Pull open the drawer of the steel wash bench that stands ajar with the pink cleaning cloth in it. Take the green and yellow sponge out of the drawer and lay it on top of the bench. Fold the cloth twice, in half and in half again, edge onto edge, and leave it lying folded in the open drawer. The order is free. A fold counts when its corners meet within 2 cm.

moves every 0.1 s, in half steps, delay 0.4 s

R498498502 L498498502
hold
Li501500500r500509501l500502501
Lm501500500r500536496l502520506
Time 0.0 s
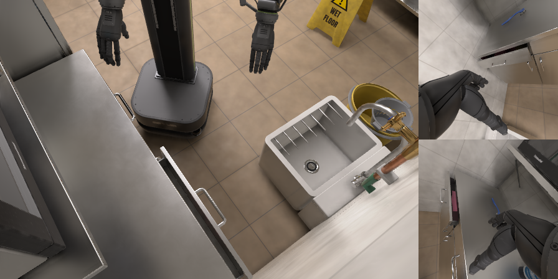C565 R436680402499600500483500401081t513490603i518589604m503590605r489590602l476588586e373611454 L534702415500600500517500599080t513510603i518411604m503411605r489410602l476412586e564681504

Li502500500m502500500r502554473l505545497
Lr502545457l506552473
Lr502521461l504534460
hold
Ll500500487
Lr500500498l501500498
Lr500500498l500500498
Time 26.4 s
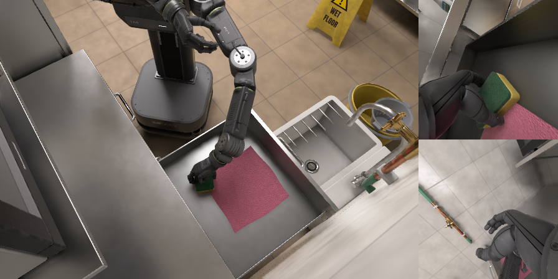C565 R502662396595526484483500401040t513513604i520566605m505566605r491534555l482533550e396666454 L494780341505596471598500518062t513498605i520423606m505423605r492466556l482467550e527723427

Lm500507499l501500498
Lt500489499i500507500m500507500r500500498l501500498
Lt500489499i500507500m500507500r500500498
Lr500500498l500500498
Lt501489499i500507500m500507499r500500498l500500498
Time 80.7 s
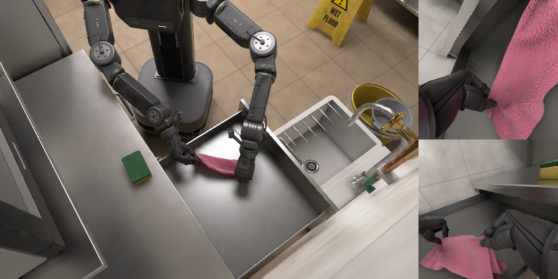C565 R487768355578560481478497402000t513532606i519541605m507542607r492536547l482535543e404733439 L529780343515598491537503593000t514468605i521460605m507460607r492464549l482466544e544718439

R501496513501494507500 L503498558500472500500t500485494i497507497m498508495l500499499
R501496513501494507500 L502504560500472500500t500484494
R501496513501494507500 L501508557500472500500t501483493i496509496m497509494r499499499
R501496513499494506500 L498510554500474500500t500482493
R499498513500494504500 L497512547500476500500
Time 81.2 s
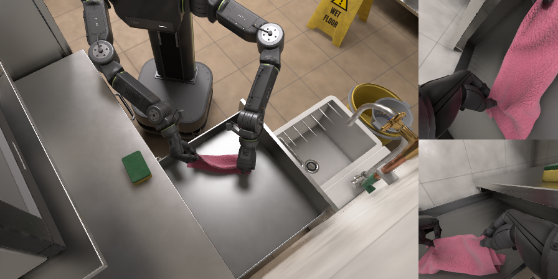C565 R487767357576563484482497402000t513532606i519541605m507542607r492536547l482535543e403731438 L531778352516598493523503597000t514468605i521460605m507460607r492464548l482466544e550715446

L496508533500482500500
R499498506
Lt500484494i496508496m497508495
Lt500489497i497506498m498506497
Lt500491497i498505498
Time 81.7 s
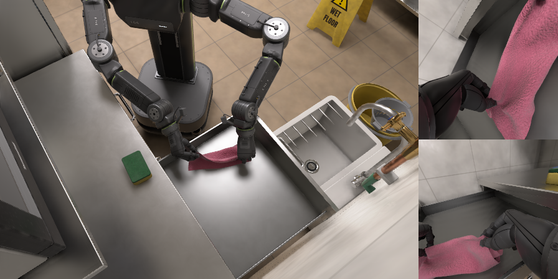C565 R488767359573567487486496401000t513532606i519541605m507542607r492536547l482535543e402730438 L531780362517598496505503600000t514468605i521460605m507460606r491464547l482465543e555716453

Lr500501501l500501501
hold
hold
hold
hold
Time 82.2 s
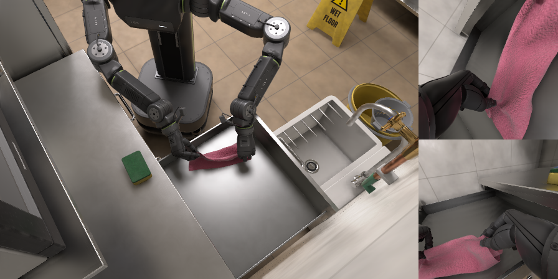C565 R488767359573567488487497401000t513532606i519541605m507542607r492536547l482535543e402730438 L531780363517598496502503600000t514468605i521459605m506460607r491464547l482465543e556716454

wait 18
R496498500 L496498485500510500500e487494484
R495498496499504497500 L495500465500520500500e480492472
R495500491500506496500 L493502440501532498500
R494500489498508495500 L491504424501538498500t500490497
R494500489499510493500 L486502417500540500500t500488496i497506497m499507496
R494500489499510493500 L483500414498538499500t500486495i496507497r500499499
R493500491499510493500 L478496414498536499500t500485495m498508496l500499499
R493498491497510492500 L474494415498534499500t500484494i496508497m497509495
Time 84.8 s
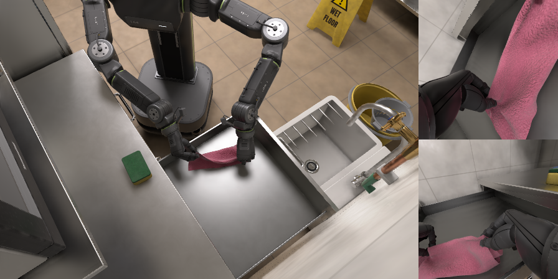C565 R487767358574566487485497401000t513532606i519541605m507542607r492536547l482535543e403730438 L531781359517599496510503599000t514468605i522459605m506460606r491465548l481466544e554715450

R494496493497510492500 L475488422498530499500t501482493i497510496
R494494493 L479478434497526501500
R496490498499506497500 L490460458497518501500i496509496
R497488501 L503444484
R498486506 L513442510498500499500
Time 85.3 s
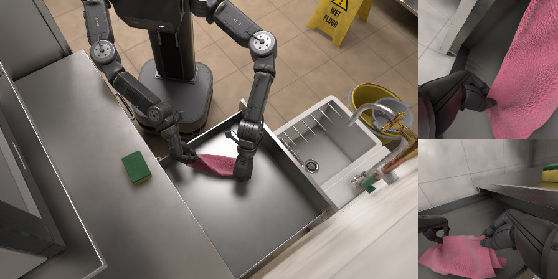C565 R487767355576563481479497402000t513532606i519541605m507542607r492536547l482535543e404731439 L528781342516598493535501594000t514468605i520459605m507460606r491464548l481465543e542718437

R499488508500498500500 L518450530498490499500t500487495i497507497m498507496r500500499
R500490511500496500500e496498498 L520470548498484499500t500491497i498505498m498505497e554464541
R502494512499494502500e496494500 L520488559500478500500t500489497i497506498m498506497r500501500
R503496514501494503500e498496499 L517504566500478500500t500487496m498507496
R502500516500494504500 L513516567502478501500t500486495i497507497m499508496
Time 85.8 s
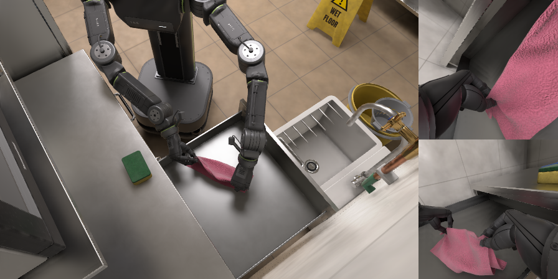C565 R486766354576561478475496403000t513532606i519541605m507542607r492536547l482535543e405732439 L526774333514598490546502589000t514468605i521460605m507460606r491464547l481465543e534719431

R502502516502494505500 L507524564502478501500t501484494i497508497m499508495r500499500
R500502515502492505500 L504528561501480503500t501483493i497509496m498509494
R500504515502492505500 L499532556499480502500t501482493
R499504513500492504500 L499534552500482500500
R499504513500492504500 L496534549500484500500i495508497
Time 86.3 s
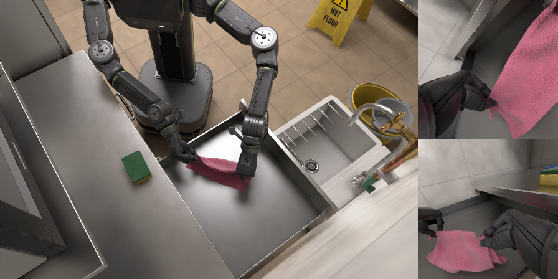C565 R487765355576562481478496403000t513532606i519541605m507541607r492536547l482535543e403731438 L530771343516598491534503594000t513468605i521460605m506460607r491465547l481465543e546713441

R500504511500492504500 L496532544500486500500
L495524533
L498514521502494501500
R498500506 Lt501485494i497507497m501508496
Lt501489497i498505498m501505498
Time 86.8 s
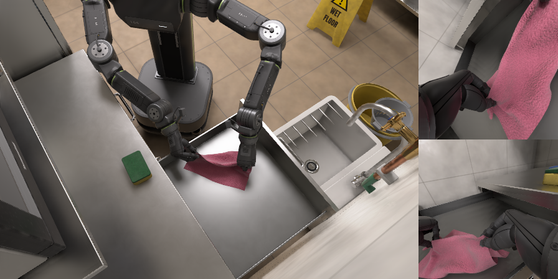C565 R487766358575565485483496401000t513532606i519541605m507541607r492536547l482535543e402730438 L531778354517598493521503598000t513467605i522460605m503461606r491464547l481465543e552714448

Lt501491497
R498498504 Lr500501501l501501501
hold
hold
hold
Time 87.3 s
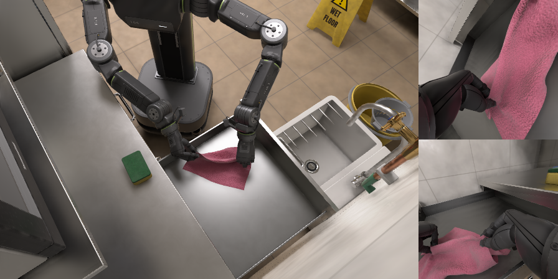C565 R487767358574566487486497401000t513532606i519541605m507541607r492536547l482535543e402730438 L531781358516598495517502599000t512468605i521460605m503461606r491464547l481465543e554715450

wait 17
L499500502
hold
L499502502
hold
Lt500492498i498502499m500503498r500500501l500500501
L497496501t500504500i502489503m501490501r500501502
L497494501t499521501i501474503m501472502r500501506l501501504
